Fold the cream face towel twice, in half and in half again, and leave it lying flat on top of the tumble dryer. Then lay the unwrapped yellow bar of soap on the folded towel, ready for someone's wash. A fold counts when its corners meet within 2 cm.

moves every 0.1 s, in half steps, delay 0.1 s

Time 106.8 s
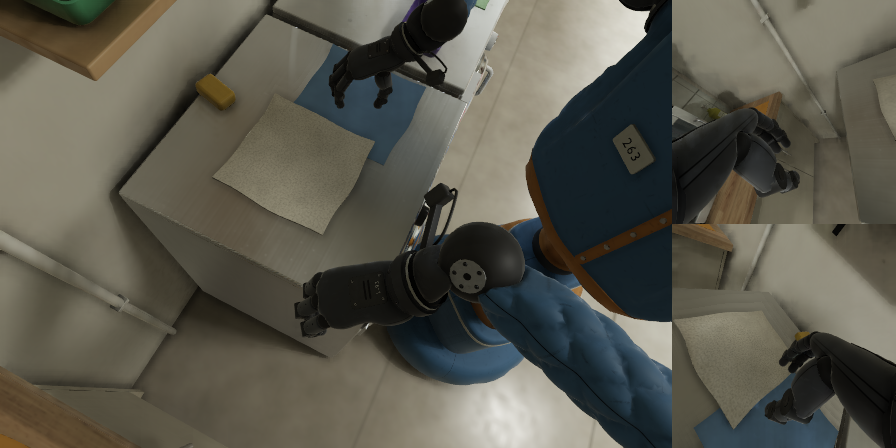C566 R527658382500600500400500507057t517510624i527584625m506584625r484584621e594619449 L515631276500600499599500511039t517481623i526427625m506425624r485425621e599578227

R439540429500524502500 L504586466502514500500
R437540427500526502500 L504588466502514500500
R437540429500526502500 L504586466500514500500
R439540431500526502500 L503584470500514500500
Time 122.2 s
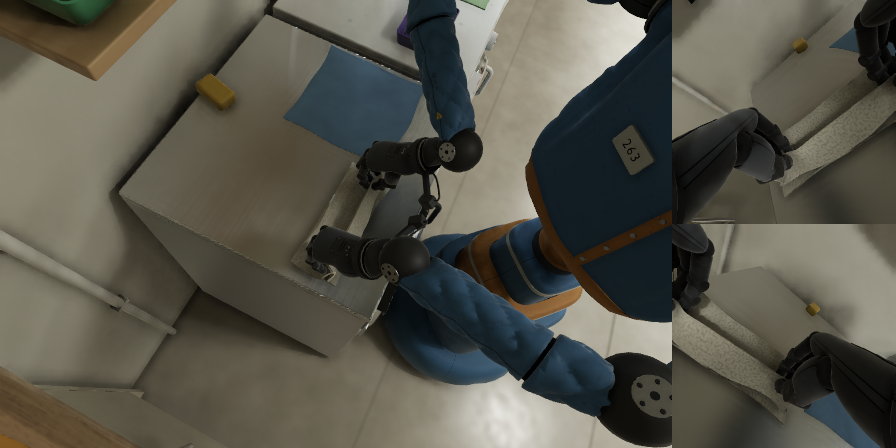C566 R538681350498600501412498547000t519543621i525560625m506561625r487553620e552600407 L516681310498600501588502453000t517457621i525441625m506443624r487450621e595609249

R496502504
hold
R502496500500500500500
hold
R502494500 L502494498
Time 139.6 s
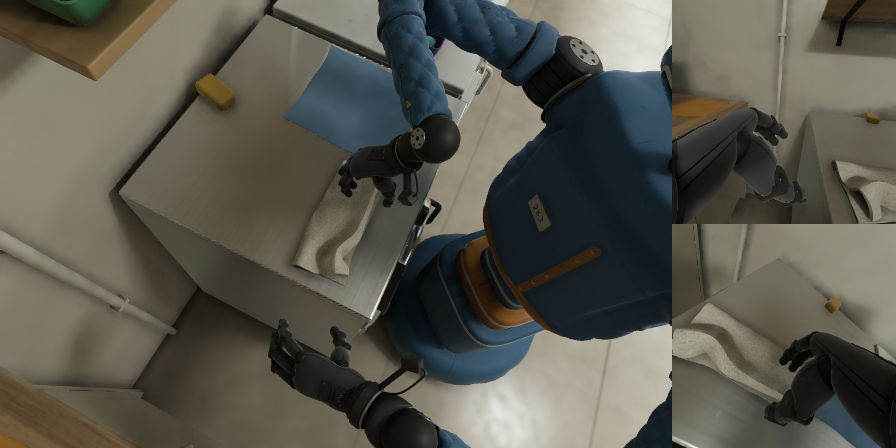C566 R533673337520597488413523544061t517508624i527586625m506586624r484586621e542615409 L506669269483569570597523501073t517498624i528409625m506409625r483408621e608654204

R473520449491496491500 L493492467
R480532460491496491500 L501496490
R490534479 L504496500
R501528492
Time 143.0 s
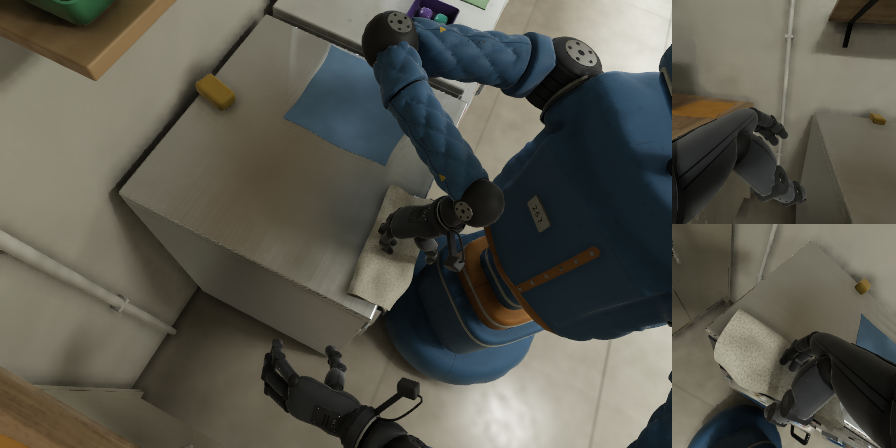C566 R555682314526595483415531543062t516508624i527586624m506586624r484586621e537619382 L505669265483569570597523501073t517498624i528409625m506409625r483408621e609654204

R502500500498508502500
R502500498498512500500i500501501
R504500496500512500500
R504500496500512500500
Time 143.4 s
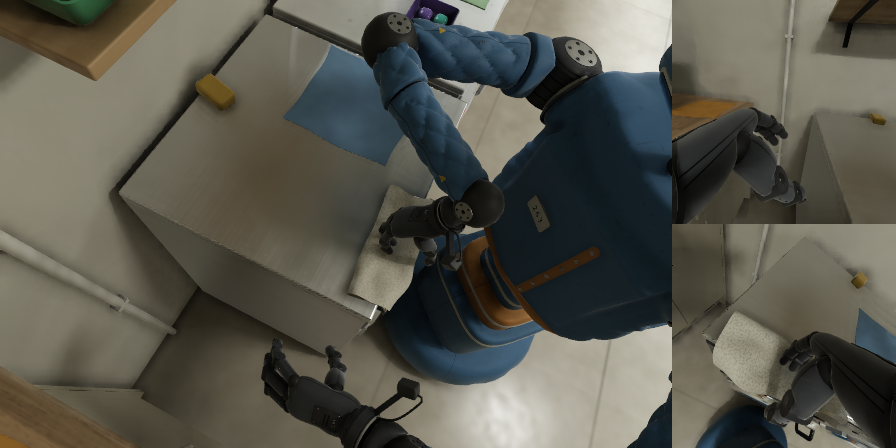C566 R555682313524595480418531549062t516508624i527586625m506587624r484586621e537619381 L505669265483569570597523501073t517498624i528409625m506409625r483408621e609654204

R504500496500514500500m500500501
R504500496500514500500
R504500496500512500500
Ri500500499m500499500
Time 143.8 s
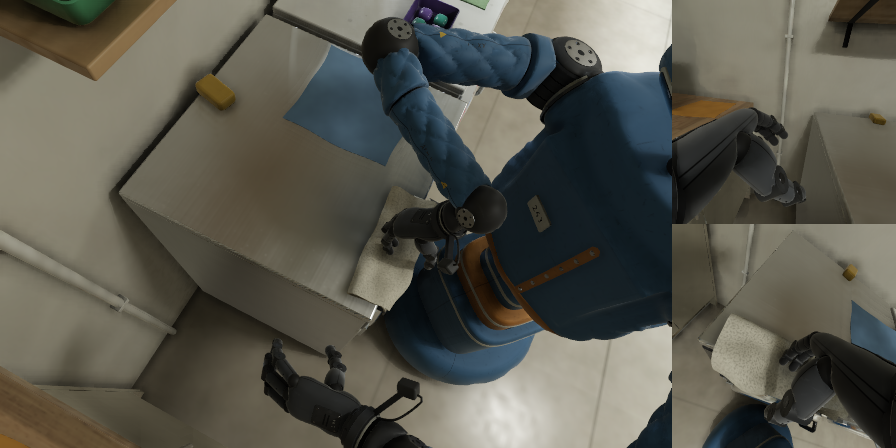C566 R555682312521595478423530556063t516508624i527586625m506587625r484586621e537619379 L505669265483569570597523501073t517498624i528409625m506409625r483408621e609654204

hold
R502500500498500498500m500499500
Ri500501500m500499500
hold
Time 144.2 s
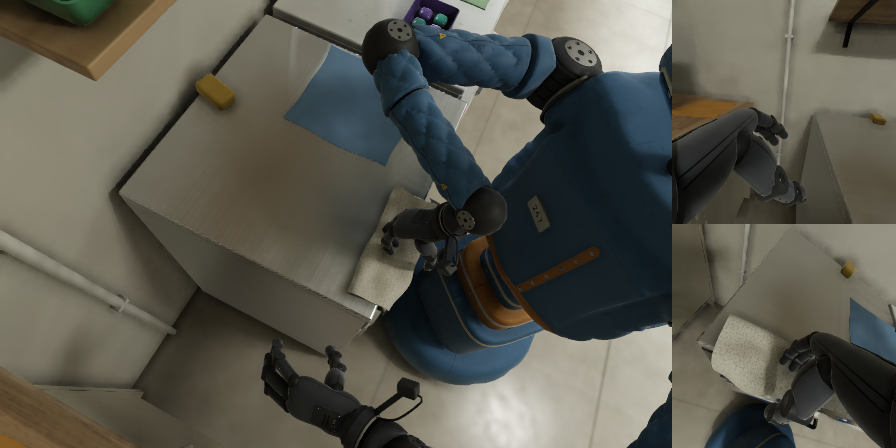C566 R555682312521595478424531557062t516508624i527586624m506587625r484586621e537620379 L505669265483569570597523501073t517498624i528409625m506409625r483408621e609654204

R502500500500504500500
R502500500498514502500
R502500502498520502500
R502500502498522502500
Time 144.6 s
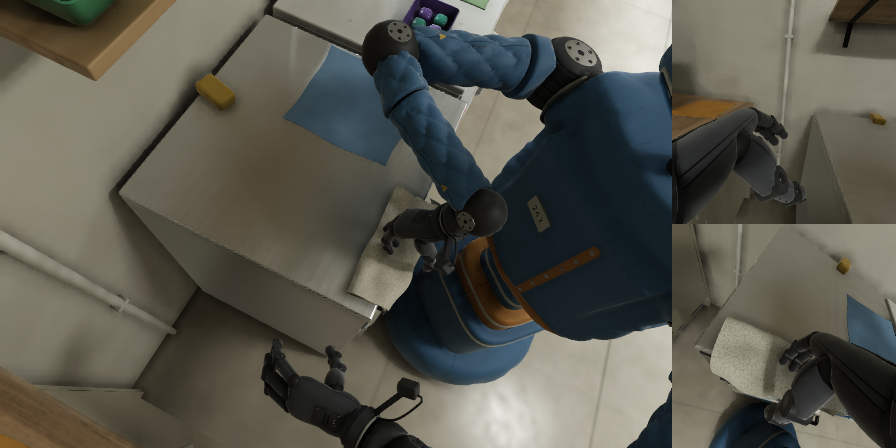C566 R555682312518595475429530563062t516508624i527586625m506586624r484586621e537620378 L505669265483569570597523501073t517498624i528409625m506409625r483408621e609654204

R502500502498522502500e501496494
R504500502498518500500i500502500
R504498498498512500500e499522494
R504498496498508500500e494596495
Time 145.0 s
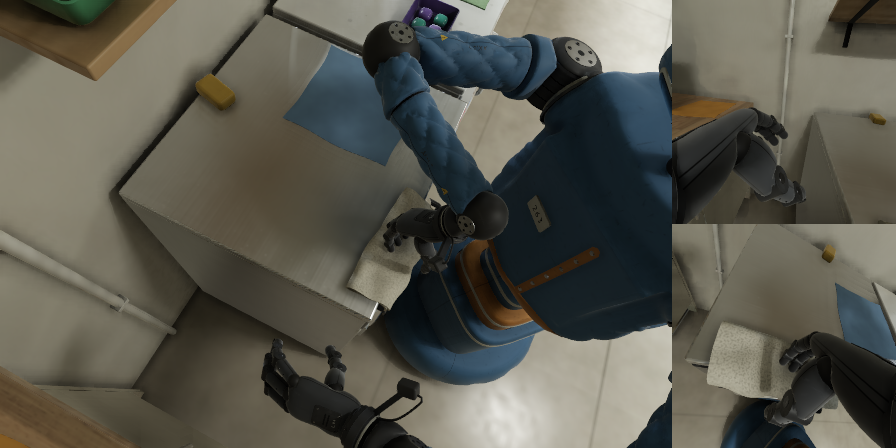C566 R555682312514595472437530572062t516508624i527586625m506586624r484586621e537621376 L505669265483569570597523501073t517498624i528409625m506409625r483408621e609654204

R500500502498510500500e496624500
R497502506
Re502526502
hold
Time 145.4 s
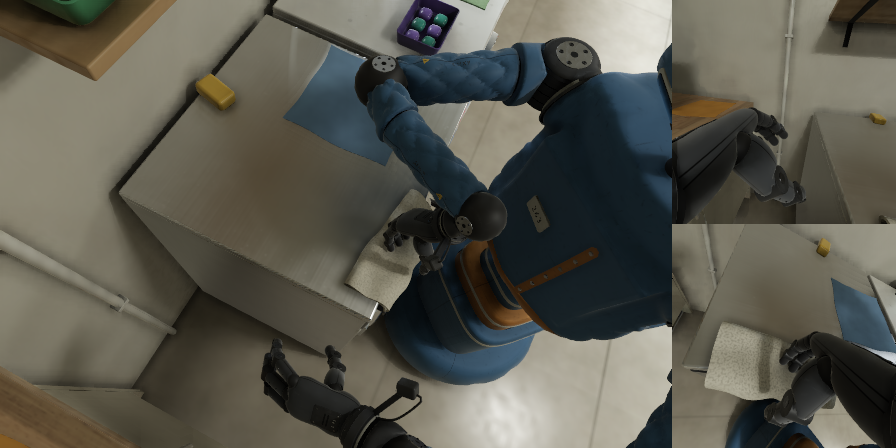C566 R555682312513595471441531574062t516508624i527586625m506585624r484586621e536636376 L505669265483569570597522501073t517498624i528409625m506409625r483408621e609655204

Rm500502501
hold
Ri500501501
Rm500502500
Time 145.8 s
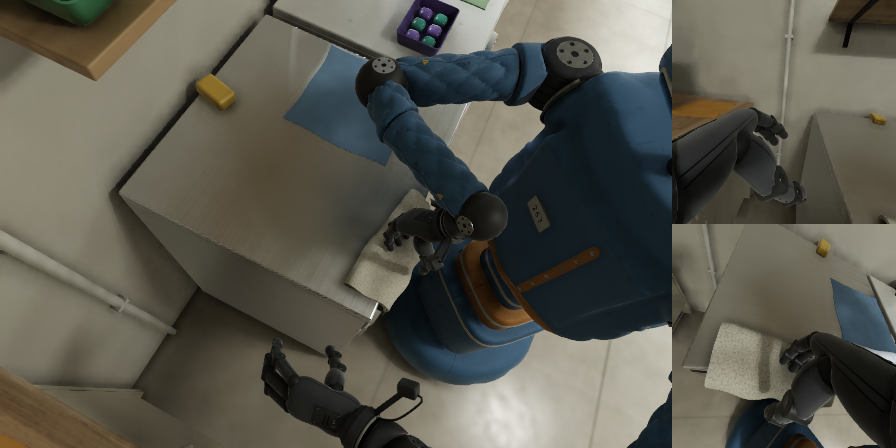C566 R555682312513595471440531574062t516508624i527586625m506585625r484586621e536637376 L505669265483569570597523501073t517498624i528409625m506409625r483408621e609654204

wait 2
R485500512500490500500i500501499e497484524 L517512492
R465500522500478500500m500503500e497464548 L534528480
R451498529500472498500i500501499e500452558 L541536474
R446498531502472498500e501448562 L543536476
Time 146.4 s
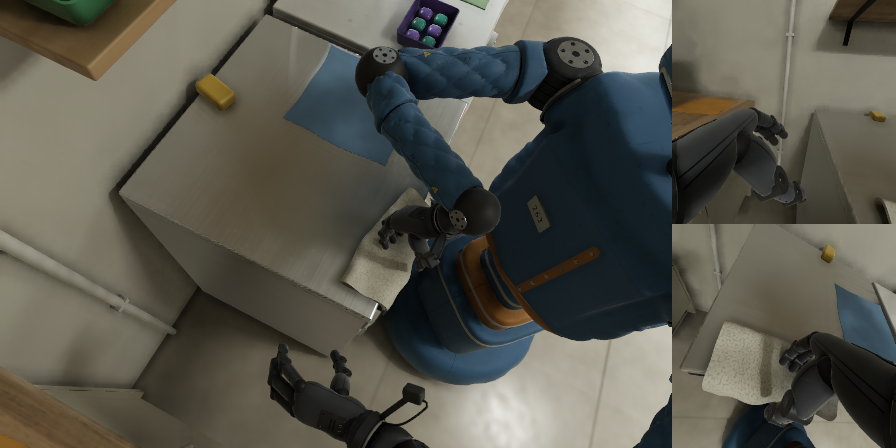C566 R550682314516595473433531568062t516508624i527586625m506586624r484586621e536630384 L509673261483569570597523501073t517498624i528409625m506409625r483408621e615657200

R444500532502474498500e506456559 L543536476
R444498532500474498500e508478559 L541534476
R444498532500472498500 L539534478
R444500532500474500500 L536532480
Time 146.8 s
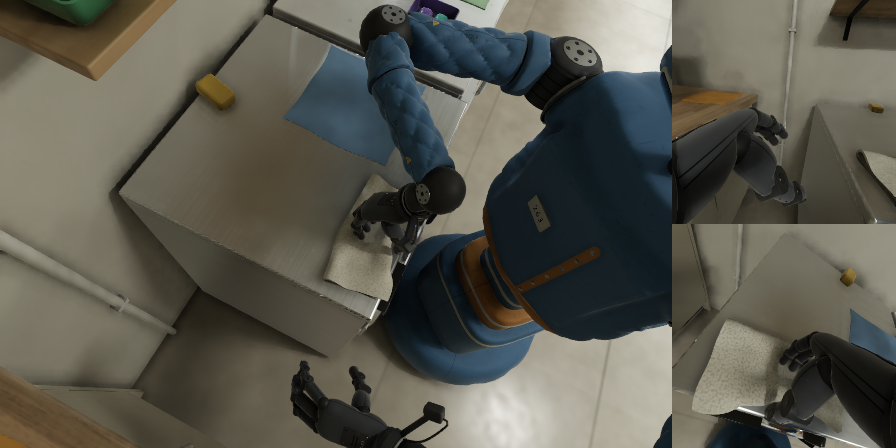C566 R539682320522595478422531555062t516508624i527586624m506586624r484586621e537624394 L517680256483569570597523501073t517498624i528409625m506409625r483408621e622659197

R444498532500484500500 L523516488
R446498533 L508504497
R453500529i500501501
R461496526
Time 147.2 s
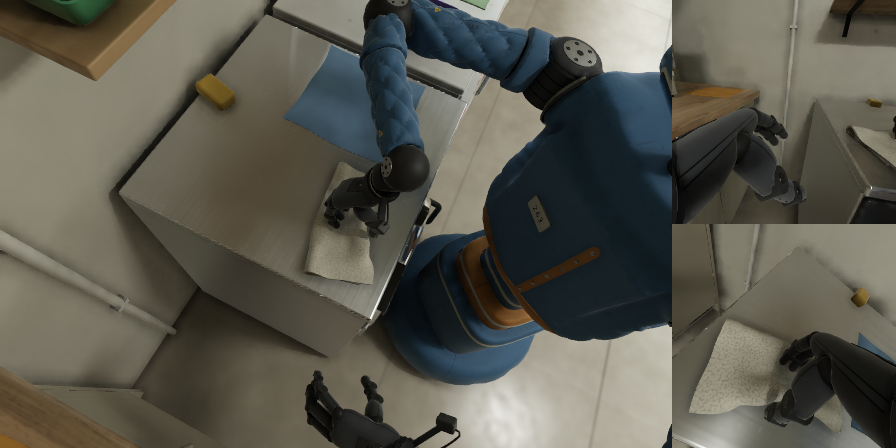C566 R526682328525595481416531545062t516508624i527586624m506587624r484586621e539625405 L522685253483569570597523501073t517498624i528409625m506409625r483408621e627661195

R478480516m500502501
R495464506i500501500
R502454498m500499500
R504452498i500499499e501474492
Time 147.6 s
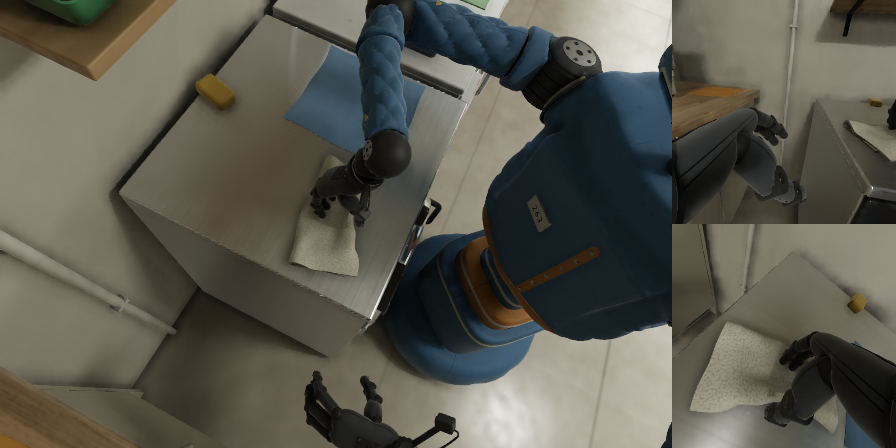C566 R522677331525595481416531545064t516508624i527587625m506589625r484586621e540623407 L522685253483569570597523501073t517498624i528409625m506409625r483408621e627661195

R502468500
hold
hold
hold
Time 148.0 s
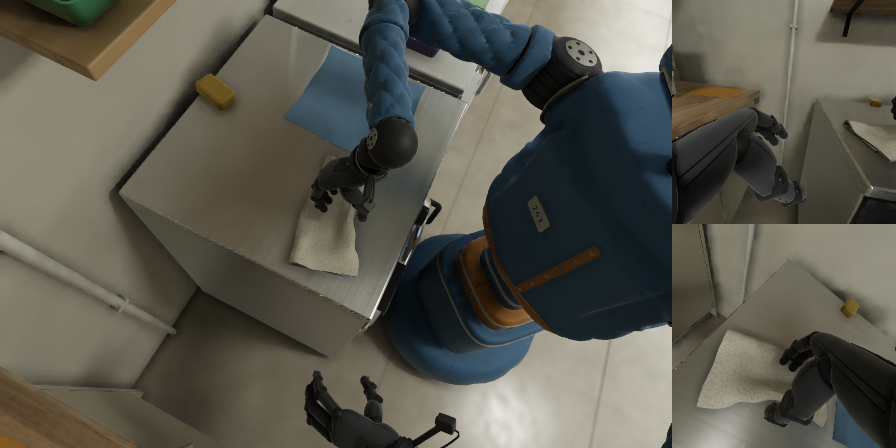C566 R522672331525595481416531545062t516508624i527586624m506587625r484586621e540620407 L522685254483569570597523501073t517498624i528409625m506409625r483408621e627661195

R500498516502498502500t500503500i500496500m500497500r500497500 L494464515486504497500t500498500i500503500m500503500r500503500
R498498534504494504500t500508500i499491500m500492500r501492500 L484432535471508493500t500492500i499509500m500508500r501508500
R497498550503494506500t500501500i500497500m500495500r501494500 L476414554463510492500t500488500i499512500m500512500r501512500
R496500556505494507500t501509499i500495500r501494500 L473422569463508492500t500489500i499512500m500512500r501512500
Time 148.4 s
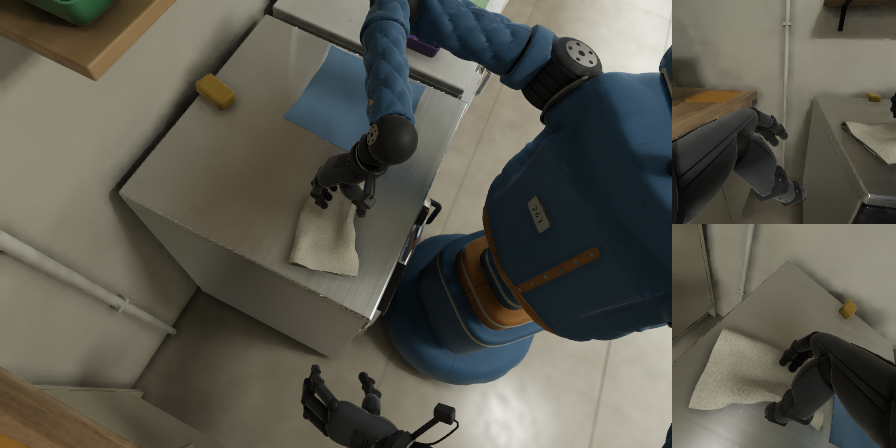C566 R521672334524596483415529544056t517510624i527582624m506584625r484583621e541620410 L520679257487576563598520496067t517496624i527413625m506412625r484412621e622655196

R494500560506494505500t500501500i500498500m500498500r500498500 L467446587463508492500t500490500i500505500m500505500r500505500
R493498562504494504500t500504500i500495500m500495500r500496500 L463474601463510490500t500497500i500504500m500505500r500505500
R493498562503494506500t500503500 L465494607465510492500t500498500
R493498562505494507500t500506500i500497500m500498500r500497500 L467502607465508492500t500501500i500501500m500501500
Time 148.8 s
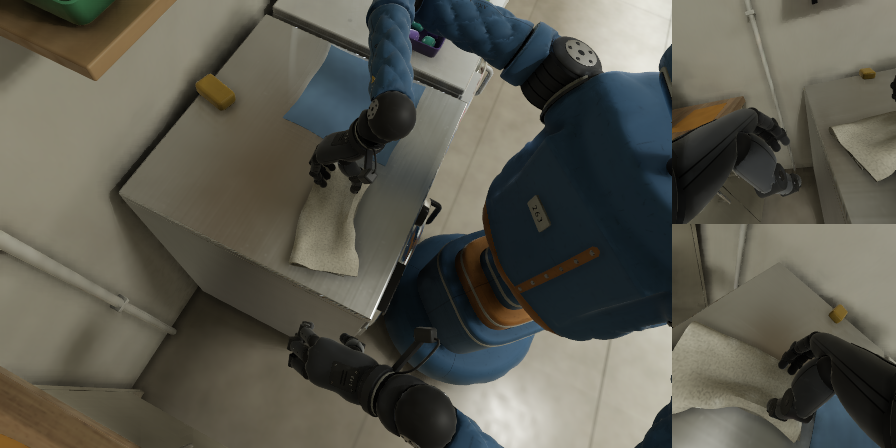C566 R519673347521597487412524541047t517515623i526577624m506579625r485578621e546621421 L513668274497592540598510485045t517484624i526423625m506422625r485422621e601643207

R496500558506494505500t501519497i499490499m500495499e529498545 L467506607463508492500t500493499i500505499m500502499
R496502554506492505500t500501500i500499500m500499500e530500543 L465508607462510494500t500498500i500501500m500501500
R495506544506492505500m500499500 L469516603464510494500t500495500i500503500m500502500
R499516532506494505500 L476524592467508492500t500501500i500498500m500500501e458468634
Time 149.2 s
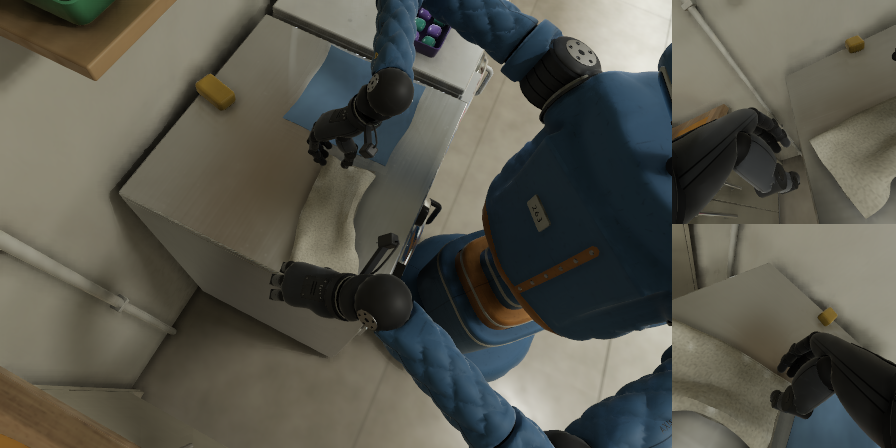C566 R517673361517598492409519536031t517525623i526571624m506574624r485575621e554622433 L504671299506599510597497476038t517481623i526426624m506425624r485425621e581632238

R500520516503494506500 L489528565480504496500i500499500e476478594
R504518504503494506500 L500530536e491498543
R504508498 L503520512
hold
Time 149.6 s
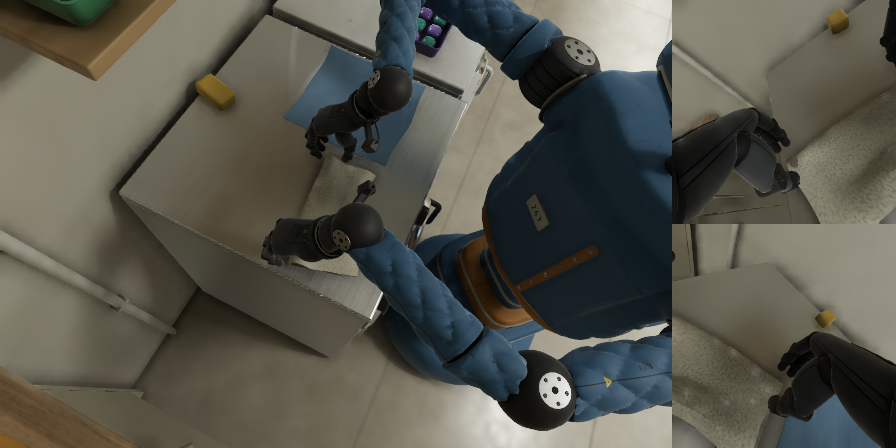C566 R517678365513599495407514533039t517519623i526574624m506575625r485575621e556624435 L502677311509600497596491474039t517481623i526425624m506425625r485425621e577629251

Lm500500499
hold
L504498498
hold
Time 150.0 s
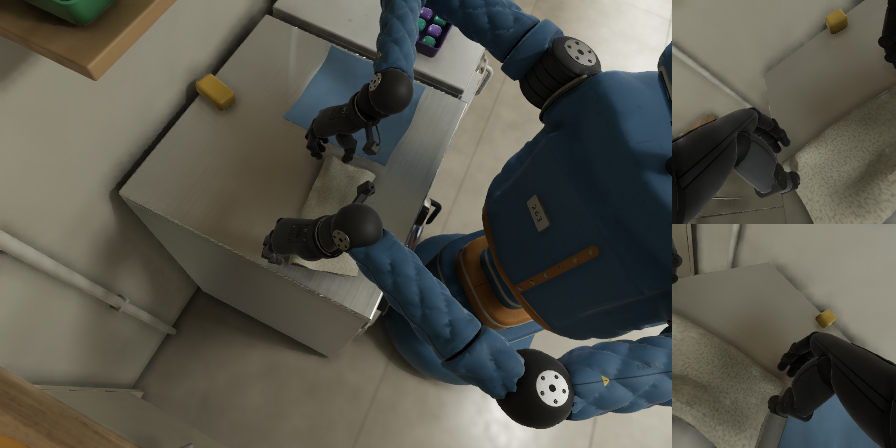C566 R517678365513599495407514533039t517519623i526574624m506575625r485575621e556624435 L501677312508600498596491474039t517481623i526425624m506425624r485425621e577629251

hold
R502496496
hold
hold
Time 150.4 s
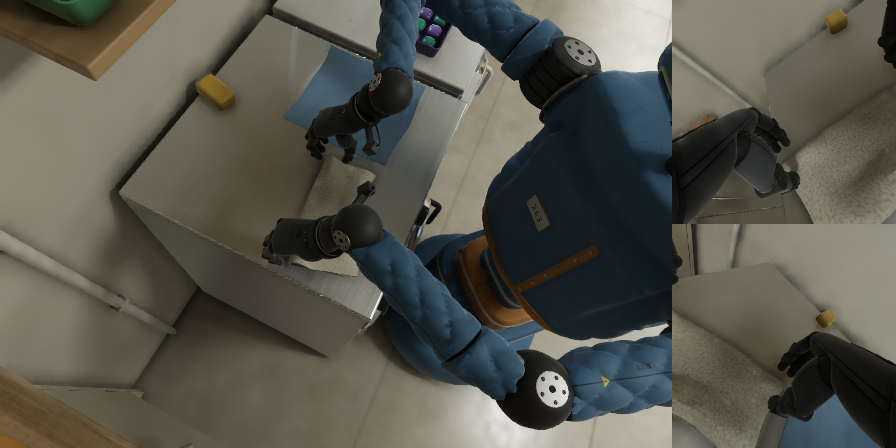C566 R517678364513599495407514533039t517519623i526574624m506575625r485575621e555624435 L502678312508600498596491474040t517481623i526425624m506425624r485425621e577629251

hold
R502514498 L502514498
R500530496 L502530498
R500534496 L502534498
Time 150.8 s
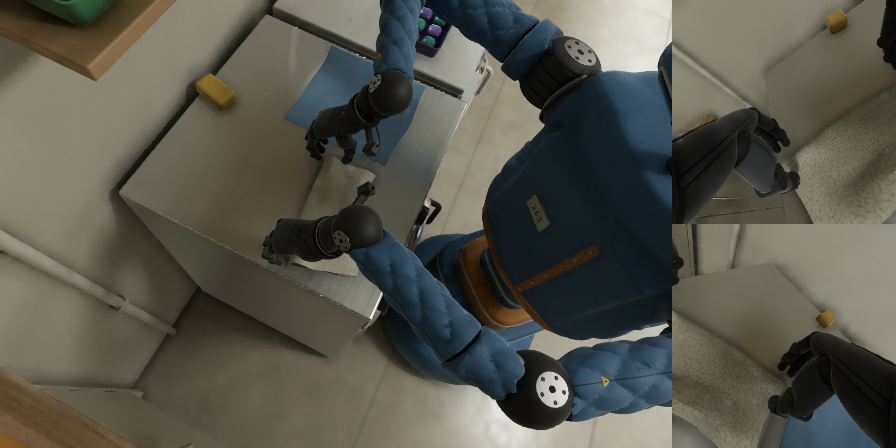C566 R517679364513599495407514533039t517519623i526574624m506575625r485575621e555625435 L501679311508600498596491474040t517481623i526425624m506425624r485425621e577630251

R500526496t500502500i500498500m500497500r500497500 L502526498t500498500i500502500m500502500r500503500
R500512498t500504500i500499500m500499500 L502512500t500496500m500501500
R498500500t501511498i500495499m500497499r500495500 L500500502t501488498i500506499m500502499r500505500
R498496502t500503500i500497500m500496500 L498496502t500497500i500504500m500504500
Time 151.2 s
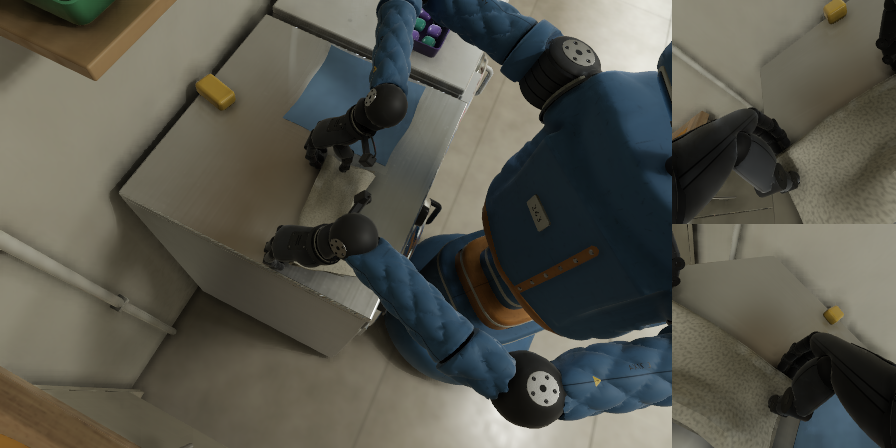C566 R516685364513599495407514533035t517521623i526573624m506573625r485572621e554627434 L501685312508600498596491474036t517479623i526427624m506426624r485427621e577633251

R496496502t500507499i500496500m500497500r500496500 L496498502t500497500i500504500r500505500
R496496502t501517496i499490498m500494499r500496500 L496498500t499499501i500503501m500503501
R496496502t503530489i499483495m500491497r500496500 L496496500i500504500m500504500r500505500
R498496502t503527489i499484495m500490497r500496500 L498496500t500497500i500504500m500504500r500504500
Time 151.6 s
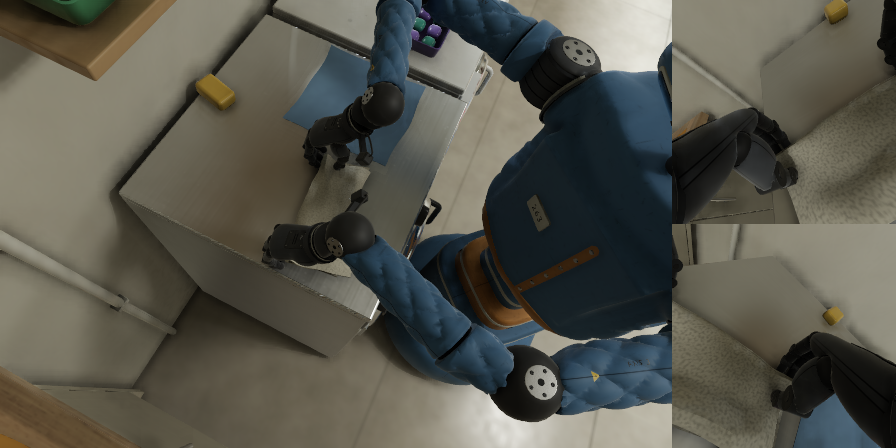C566 R515685364513599495407514533021t517530622i525567624m506569624r486568621e555627434 L500685312509600498596491474027t517475623i525432624m506430624r486432621e577633253

R498496502t502517493i499489497m500492498r500496500 L498496500t500496500i500505500m500505500r500505500
R496496502i499489497m500493499r500496500 L496496500t500496500i500504500m500504500r500504500
R496496500t502516493i499487496m500493498r500496500 L496496502t500496500i500505500m500504500r500505500
R496496500t502517492i499486495m500492497r500496500 L498496502t500496500i500505500m500505500r500504500
